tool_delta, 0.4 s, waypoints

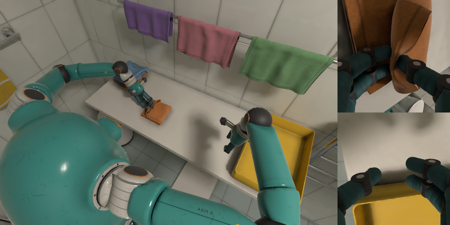R 224 679 368, -8 97 22, 56 -14 82, 28, tips 0 -23 145, 12 22 146, -12 22 146. L -116 765 633, 54 77 -34, 63 -63 -46, 3, tips 0 11 144, 12 -9 145, -12 -9 145. Base. Camera 1667, -2 79 61, 100 2 0

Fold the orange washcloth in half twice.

R500500500500500500499t500500500i500500500m500500500 L500499499520499499507t500505500i500494501m500494501 B500500500
